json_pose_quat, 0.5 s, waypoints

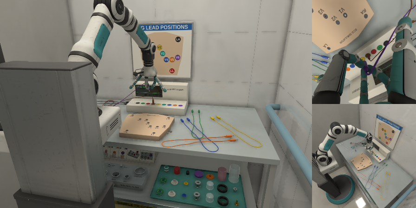R 679 -84 187, 12 6 -99, 99 -2 12, 15, tips 0 -11 130, 107 -35 134, 7 12 132, -12 17 142, -111 -36 131. Base. Camera -581 -437 570, 91 22 -35, 23 -97 -3
{"arm": {"position": [0.679, -0.084, 0.187], "rotation": [0.023, 0.711, 0.700, 0.065], "gripper": 0.015, "thumb": [0.000, -0.011, 0.130], "index": [0.107, -0.035, 0.134], "middle": [0.007, 0.012, 0.132], "ring": [-0.012, 0.017, 0.142], "little": [-0.111, -0.036, 0.131]}, "base": [0.000, 0.000, 0.000]}

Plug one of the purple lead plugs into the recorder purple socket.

{"arm": {"position": [0.696, -0.232, 0.183], "rotation": [-0.024, 0.710, 0.703, 0.035], "gripper": 0.000, "thumb": [0.000, -0.004, 0.124], "index": [0.107, -0.035, 0.135], "middle": [0.002, 0.002, 0.124], "little": [-0.112, -0.036, 0.131]}}
